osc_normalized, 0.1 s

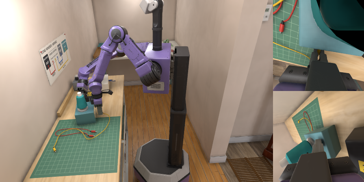R 547 228 102, -8 71 -70, 9 -69 -71, 0. L 407 257 47, 0 0 -100, 36 -93 0, 10. Base. Camera -46 1185 770, 18 -85 -50, -98 -18 -5

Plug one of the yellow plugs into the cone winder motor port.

[0.000, 0.000, 0.000, 0.000, 0.000, 0.000, 0.99, 0.016, -0.024, 0.000, 0.000, 0.000, 0.000, 1.00, 0.000, 0.000, 0.000]
